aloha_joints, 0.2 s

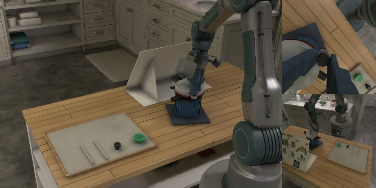R joints 12 20 109 6 57 -53, 490 -76 165, -9 11 -99, -60 79 14, 25. Torso joints 185. Camera -510 624 805, 80 -37 -48, -41 -91 2
[0.211, 0.347, 1.909, 0.106, 0.996, -0.923, 0.28, 0.185]

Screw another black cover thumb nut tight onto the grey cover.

[0.224, 0.324, 1.944, 0.161, 0.922, -0.433, 0.12, 0.185]
